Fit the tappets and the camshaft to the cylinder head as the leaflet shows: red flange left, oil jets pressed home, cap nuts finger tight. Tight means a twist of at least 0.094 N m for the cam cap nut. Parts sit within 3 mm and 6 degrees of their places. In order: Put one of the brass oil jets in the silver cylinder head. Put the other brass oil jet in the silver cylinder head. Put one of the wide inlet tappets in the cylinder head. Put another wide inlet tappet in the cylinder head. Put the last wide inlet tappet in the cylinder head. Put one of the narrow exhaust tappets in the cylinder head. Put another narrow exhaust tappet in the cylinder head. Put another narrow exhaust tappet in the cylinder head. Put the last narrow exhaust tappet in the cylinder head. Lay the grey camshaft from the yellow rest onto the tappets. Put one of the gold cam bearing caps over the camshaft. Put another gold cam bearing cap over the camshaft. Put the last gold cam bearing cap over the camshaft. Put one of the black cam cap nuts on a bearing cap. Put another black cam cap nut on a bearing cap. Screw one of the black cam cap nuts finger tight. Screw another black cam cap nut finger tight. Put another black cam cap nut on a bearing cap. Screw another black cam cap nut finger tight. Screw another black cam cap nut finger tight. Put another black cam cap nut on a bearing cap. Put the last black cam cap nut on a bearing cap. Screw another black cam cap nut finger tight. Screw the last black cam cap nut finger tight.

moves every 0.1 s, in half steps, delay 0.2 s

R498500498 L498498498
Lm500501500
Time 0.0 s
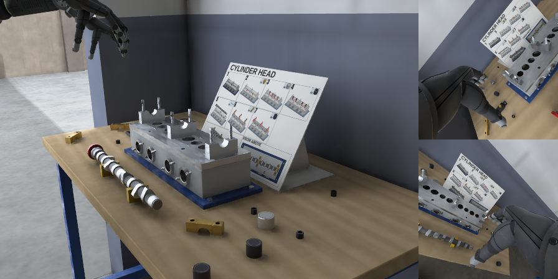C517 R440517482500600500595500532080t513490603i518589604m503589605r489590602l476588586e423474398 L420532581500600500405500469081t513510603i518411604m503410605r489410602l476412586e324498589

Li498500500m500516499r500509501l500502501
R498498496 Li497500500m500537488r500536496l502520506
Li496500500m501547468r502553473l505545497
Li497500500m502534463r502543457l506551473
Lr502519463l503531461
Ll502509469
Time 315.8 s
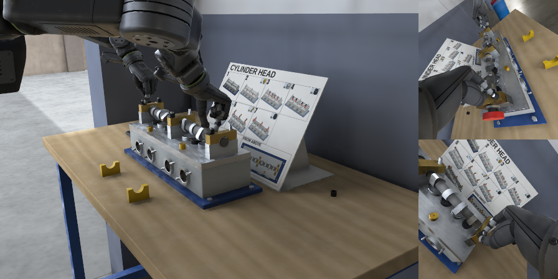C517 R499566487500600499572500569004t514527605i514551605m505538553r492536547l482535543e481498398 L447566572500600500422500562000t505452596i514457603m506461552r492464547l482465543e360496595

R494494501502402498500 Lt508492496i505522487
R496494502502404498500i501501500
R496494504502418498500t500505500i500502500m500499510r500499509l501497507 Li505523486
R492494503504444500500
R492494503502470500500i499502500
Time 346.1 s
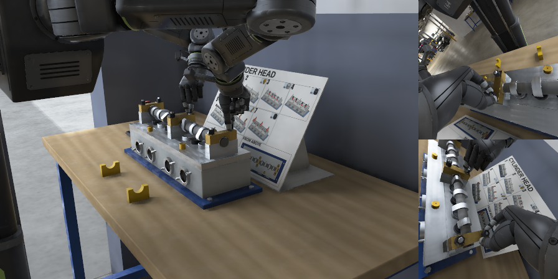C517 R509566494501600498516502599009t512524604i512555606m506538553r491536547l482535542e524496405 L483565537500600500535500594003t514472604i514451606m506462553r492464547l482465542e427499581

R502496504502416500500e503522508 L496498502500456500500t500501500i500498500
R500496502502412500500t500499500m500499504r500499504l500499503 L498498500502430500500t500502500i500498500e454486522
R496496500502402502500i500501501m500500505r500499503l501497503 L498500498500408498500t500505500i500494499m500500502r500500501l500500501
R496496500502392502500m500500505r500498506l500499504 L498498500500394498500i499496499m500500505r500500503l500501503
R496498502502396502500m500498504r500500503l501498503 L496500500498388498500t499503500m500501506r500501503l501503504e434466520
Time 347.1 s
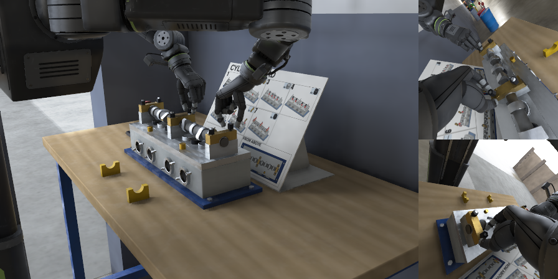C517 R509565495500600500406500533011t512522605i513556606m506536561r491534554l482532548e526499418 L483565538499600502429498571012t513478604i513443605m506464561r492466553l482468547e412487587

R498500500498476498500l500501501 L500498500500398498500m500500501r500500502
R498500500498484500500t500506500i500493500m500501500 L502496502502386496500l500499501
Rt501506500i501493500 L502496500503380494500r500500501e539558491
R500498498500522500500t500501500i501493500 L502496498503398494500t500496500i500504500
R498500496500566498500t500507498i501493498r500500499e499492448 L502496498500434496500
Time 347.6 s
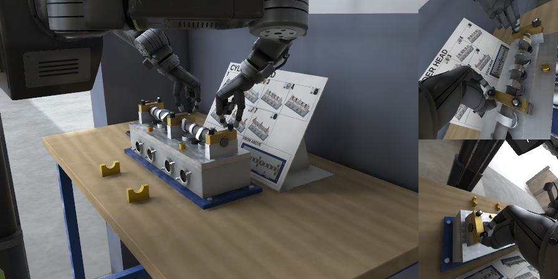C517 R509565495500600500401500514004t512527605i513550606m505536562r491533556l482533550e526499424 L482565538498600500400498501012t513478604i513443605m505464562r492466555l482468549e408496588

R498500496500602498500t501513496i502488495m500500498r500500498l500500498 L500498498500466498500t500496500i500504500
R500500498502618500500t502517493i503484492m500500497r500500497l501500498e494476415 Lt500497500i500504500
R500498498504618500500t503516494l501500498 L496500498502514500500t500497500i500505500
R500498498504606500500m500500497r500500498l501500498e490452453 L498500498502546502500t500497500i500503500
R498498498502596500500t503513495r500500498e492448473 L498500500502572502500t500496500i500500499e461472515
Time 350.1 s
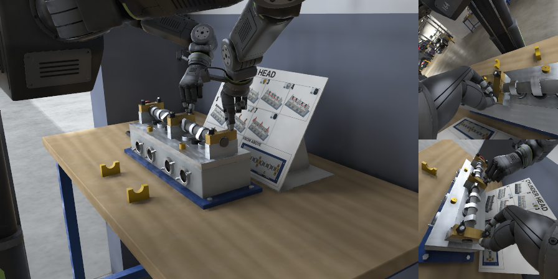C517 R509565494500600499482501598011t512523604i512558606m505537558r492533552l482533547e523485407 L483565537500600500534500594005t512473604i513449606m506463555r492466549l482467544e428498581

R496498498502406502500r500500501 L500498500500408498500i500496500m500501503r500500502l500500501
R496498500502394502500m500500502r500501501 L498498502500394498500m500500504l500499503e434474522
R496498500502400502500e509536559 L496498502500388498500r500499504l500500504
R496498502500414502500m500500501r500501501 L496498502500388498500m500500502r500500503l500500502
R496498500500434500500e505502559 L498496500498396498500t500501501m499500502r500500503l500500501e480436498
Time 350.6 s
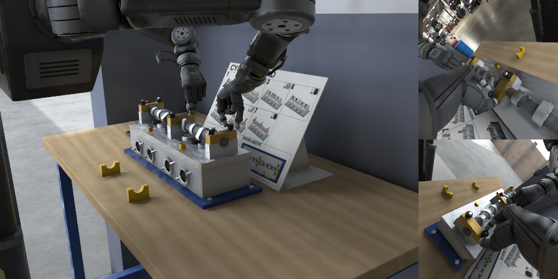C517 R510565494501600500422501562011t512523604i513557606m505537561r492533554l482533550e525495411 L483565537499600502470498595011t512476604i513443606m506464558r492466551l482467546e417495586

R498498498500452500500m500499501 L497496494496410498500i500501500l500500501e482470500
R498498498500464498500i500498499 L497496492496418498500m500500502r499500502l501500503e471524509
R498498498500472498500t500505500i500493500 L497498494498412498500m500500502
R498500500498478498500i500494500 L500498500500398498500r500500501
R498500500498486500500i500495500 L502498502502386496500m500500502
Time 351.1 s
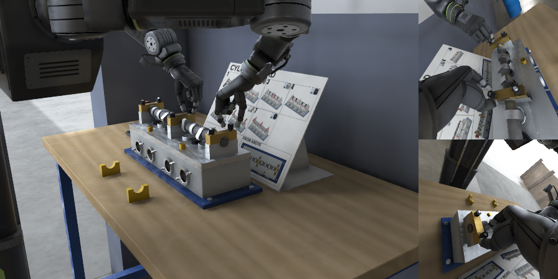C517 R509565494500600501402500522010t512523604i513555605m505536562r492534555l482533550e526497422 L482565537498600500413498549011t512478605i513444606m505464560r492466555l482467549e409487587

Ri501493500 L502496500502380496500t501498500i500502500e545552490
R500500498500524500500t500499500 L502496498502402496500t500494500i500506500
R500500498500568500500t501505499i501495498e500490450 L500496496502436496500t500494500i500506500
R500500496500604500500t501511497i502490496m500500498r500500498l501500498 L498498498502470498500t500494500i501507500
R500498496502620500500t502516495i503485493m500500497e491470417 L498500498t500494499i500502499
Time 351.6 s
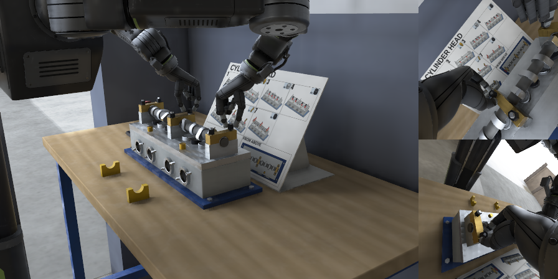C517 R509565495500600500403500523004t512526605i513549607m505536562r492534555l482533550e526498424 L483565538500600500405500470006t512474605i513447606m505464563r492466556l483467550e412500587

R498498498502616500500t502514495i503484493r500500498 L498500498502516500500t500498499i500504499
R498498498502604500500m500500497r500500498l501500498 L498500498500546500500t501493498i501510497m500500499r500500499l500500499
R498498498502592500500i501485494m500500497r500500498 L498500500500568500500t502488496i503515495m500500497r500500497l500500498
R498498498502584500500t505512496r500500498l500500498e493450493 L498498500500578500500t502484494i503518493e459468510
R496498496502578500500m500500497r500500498l500500498 L498500500500578502500m500500497l501500498
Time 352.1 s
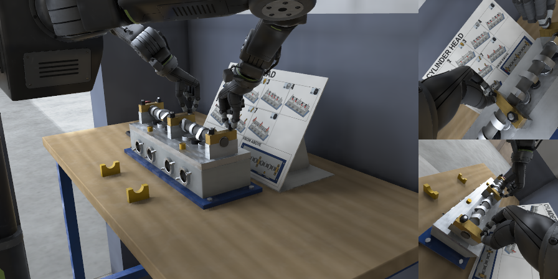C517 R509565495501600499453501588001t511530604i516549606m506536558r492534552l483533547e524490409 L483565537500600500402500478002t512471605i513449606m505464562r492466555l482467550e413500587

R496498498502574500500 L498500498500578502500t501486495m500500497r500500498l501500498
R496498498502576500500m500500497r500500498l500500498 L498498498498578502500r500500498
R498498498502580498500 L496498496498580500500m500500497r500500498l500500498
R498496498504586498500 L498498500500582500500
R496496498502590498500t505512496m500501499r500501498l500501499e507544529 L498498500500586500500m500500497r500500498l500500498
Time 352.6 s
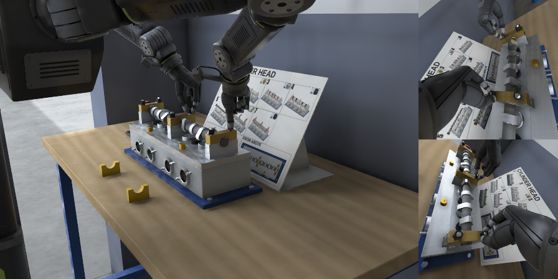C517 R509565495500600499513501599001t511529604i515549606m506536554r492534549l482533545e524489406 L483565537499600501408498539000t512469604i513449606m505463558r492466551l483467547e407492588

R496498498502598498500 L500498500500594500500
R496498500502596498500e512522571 L498498498498604500500
R496498500502566498500 L496498498496614500500m500499498r499499498l500499499
Ri501484493r499501499l500501500 L496498498496618502500
L496498496496606502500e573528474
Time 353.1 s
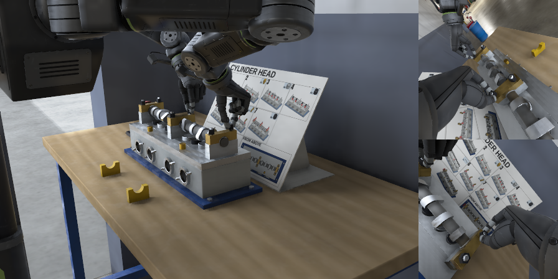C517 R510565494500600501575500566002t514529604i515549606m506537553r492535547l482534543e525499412 L483565538500600502458498591001t513469604i513449606m506463554r492467549l482467544e412492587

L496498496498590502500
R496498500498500500500t503514495i502486494r500501500 L496498498500570500500r500499499l500499499
L496498498500552500500e546498478
L496498498500530500500
hold
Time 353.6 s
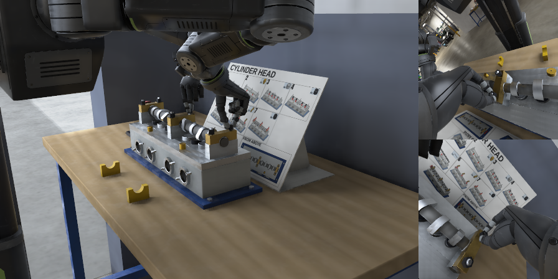C517 R510565495500600500579499561002t514528604i515549605m506537553r491536547l482535543e526499416 L483565537500600500530500596002t512470604i513450606m506462553r491465547l482465543e426498582

L494498499502504500500
hold
R496496500
Rt501510497i500490496 L496498500500498500500t502489496i502511496r500499500
R496498500500494500500t500503499i500497499 L496498500500492500500t501497499i501503499
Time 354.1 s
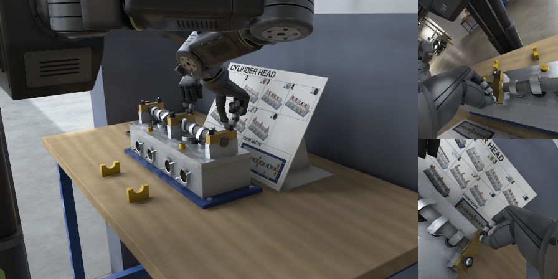C517 R510565494500600500579500561002t514528604i515549605m506537553r492536547l482535543e526499416 L483565537500600500539500592002t512471605i513451606m506462553r492465547l482465543e429497581

R496498500500480500500t500499500i500501500 L496500500500480500500t500501500i500499500r500501500
R496498500500444500500t500498500i501501500e496480459 L496500500500446498500t500501500i500499500r500501500e462494519
R496498500500410500500t500498500i500501500 L496500500500410498500t500502500i499498500
R496498498500390500500t500498500i500502500 L496498502500388498500i499498500
R496498496500388500500t500496500i500503500e491440469 L498496502498386498500t501505500i500495500m500500502r500500501l500500501e428470524
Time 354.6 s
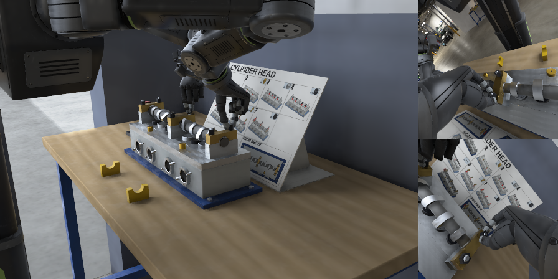C517 R509565495500600500565500576005t514527604i515552606m506537553r492536547l482535543e525497413 L483565537500600501518499598005t512473605i513449606m506462553r492465547l482465543e426497582

R498498498502404500500t501497500i501503499 L498496500498402498500i500495499m500502503r500502502l500501503
R502496500502422502500t500498500i500502500m500500501r500500501l500500501 L500498500498420498500t501503500m500501506r500501505l500501502
R504496500502434502500i499502500m500499505r500498503e496428542 L500498500498432498500i500499500m500500504l501502504
R506496501500436500500t499500500i498501500m500500505r500497503l500498505e500470526 L498498500500436498500i500501500m500500505r500500503l500500503
R504498502500434498500m500500505r500498503l500499503e506538497 L496498498500434500500m500500504r500500502e505450490
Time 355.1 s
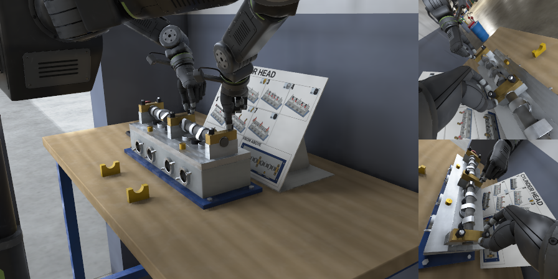C517 R508565494500600499493501600010t514523604i515555605m506537554r492536548l482535544e523485408 L483565538500600501445499583012t512478605i513443605m506464558r492467551l482466545e412490587

R498498500502428500500i499500500m500500505r500500505e508582483 L495498493498430500500r500500502l500500501e486496503
R496498496502422502500i499500500m500499503l501500501 L497498492498424500500l500500501
R496498496502408502500m500500502 L498498496500408498500r500500502l501501502
R496498500500398502500m500500501r500500502l500500501 L500498502502392498500
R496498502500402502500l500500501e510530565 L502496504500382496500
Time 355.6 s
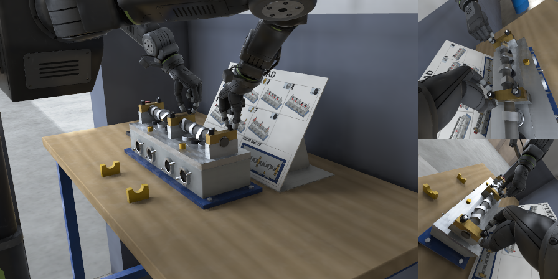C517 R510565494501600500442501581010t513523604i513556605m506536561r492534554l482533547e524490409 L482566537498600500409498542012t513478605i513444605m506464562r492467554l482466549e409486587

R498498502500416500500l500500501e506510547 L502496502501388494500t500496500i500502500e553540487
R498498500500432500500l500500501 L502496500502420496500t500495500i500504500
R498500498500448500500t499503500i500497500l500499502 L500496498502454498500t500495500i500504500
R498500498500464500500t499504500i500495500 Lt500495500i500504500
R498500500500476498500t499504500i500495500 L496500500502504500500t500495500i500504500
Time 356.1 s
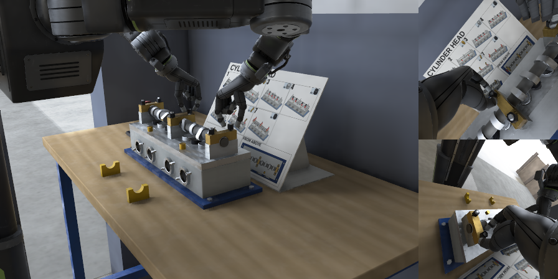C517 R509565495500600500404500527010t513523604i513556605m506536562r492534556l482533549e526497420 L483565538500600500406500467007t513474605i513446605m506464562r492467555l482467550e414498587

Rt500504500i501495500 L498502500502546500500t500498500i500502500
R498500500498506498500t500504500i500494500e501502508 L498502500500588502500t501494498i501506498e451468514
R498500498498548500500t500501500i500498500e501490468 L496502500500614502500t501489496i502511496m500500498r500500498l500500498
R498500498500584500500t501506498i501493497r500500499l501501499 L496498500498620500500t501486494i502515494m500500497
R498498496502592500500t501512496i502488495m500500498r500500497l501500498 L498496498498604498500t500488495r500500497
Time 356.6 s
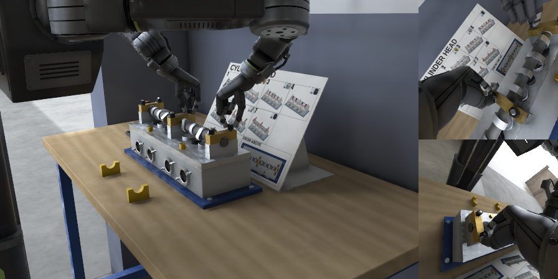C517 R509565495500600500402500518003t513527605i513550606m506536562r492534556l482532550e526498424 L483566537499600501400499496002t513470605i513448605m506464562r492467555l482467550e412496587

R498496496502584500500t502515495i503486494m500500497l501500498 L500494498498584498500t501491497i503515495m500500497l501500498
R498496496502574500500l501500498e494478455 L502496500500570498500r500500498e527466488
R498498498502574500500i502485494m500500497r500500498l501500498 L502496500500570498500t503490496i503516494m500500497r500500498l501500498e508528503
R498498498500578500500r500500498 L500496498498578500500t502489496r500500498l500500498
R498498498500584498500m500500497r500500498l500500498 L496496498496584500500
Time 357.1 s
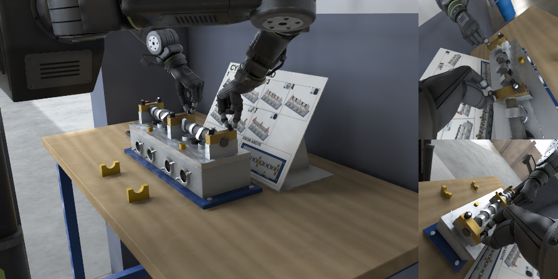C517 R509565495500600500432501574001t511530604i515550605m506536559r492534553l483533548e525495411 L483566538499600502423498564001t513469604i514449605m506463558r492467552l483467547e412482586

R498498498502584500500e493452493 L496496498496584500500i502514495m500500498r500500498l500500498
R496496496502582500500m500500497r500500498l500500498 L498496498498584500500
R494498495502580500500e499504488 L498496496500582500500e552524485
R496498498502588500500m500500498r500500498l500501498e502558480 L498496496500580500500m500499498r500499499l500499499
R496498500502604498500 L496496496500578500500e562502477
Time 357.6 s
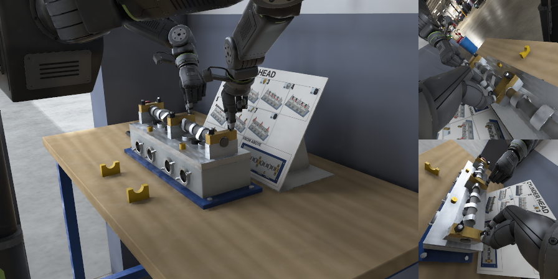C517 R509565494500600499490501599001t512530604i513550605m506537555r492533550l482533545e523485407 L483565538500600500477500597001t513469604i514449605m506463555r492467549l482467544e415495586

R498498498502618498500 L496496498500572500500
R498496498504624498500t504512496m500501499r500501499l500501499e511552561 L496496498500562500500
R498496500504598496500t501506498i501492498e510526571 L496498498502540500500t501493498i501507498
R496498500502552496500t499500500i500501500m500500501r500500501l500500501 L496498498502514500500t500499500i500499500
R496498500500492498500t499500500m500499501r500499501l500499501 L496498500502476500500t500501500
